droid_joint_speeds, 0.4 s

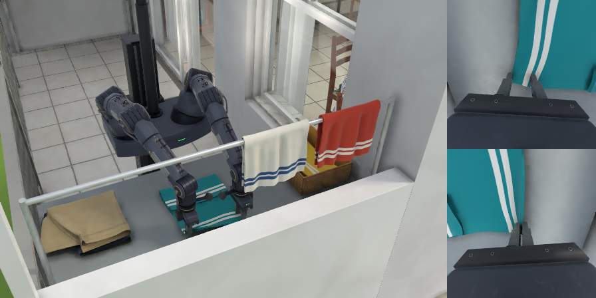R joints -9 75 -3 50 -20 59 109, 638 -97 835, 0 0 -100, 100 0 0, 4. L joints -19 80 -37 52 20 57 -91, 640 126 819, 1 0 -100, -100 0 -1, 37. Torso joints 567. Base. Camera 1794 -497 2143, -72 34 -60, 43 90 0

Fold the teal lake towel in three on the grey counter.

[0.00, 0.00, 0.00, 0.00, 0.00, 0.00, 0.00, 0.98, 0.01, 0.01, 0.00, -0.02, 0.00, 0.00, 0.00, 0.72, 0.000, 0.000, 0.000, 0.000]
